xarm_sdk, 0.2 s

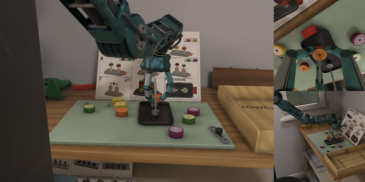R 610 -204 63, 0 0 -100, -87 -50 0, 35, tips 0 -25 152, 23 13 152, -22 13 152. Camera -232 -166 331, 96 3 -28, 3 -100 0
arm.set_servo_cartesian([609.9, -204.3, 62.9, -179.8, 0.1, -60.0])
arm.set_gripper_position(200)
arm.move_thumb(0.0, -25.2, 151.8)
arm.move_index(23.1, 13.4, 151.7)
arm.move_middle(-21.9, 12.6, 152.0)

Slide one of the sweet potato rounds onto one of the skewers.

arm.set_servo_cartesian([611.5, -204.4, 60.1, -179.9, 0.1, -60.0])
arm.set_gripper_position(111)
arm.move_thumb(0.0, -16.9, 148.8)
arm.move_index(14.0, 5.3, 147.6)
arm.move_middle(-11.9, 6.6, 148.0)
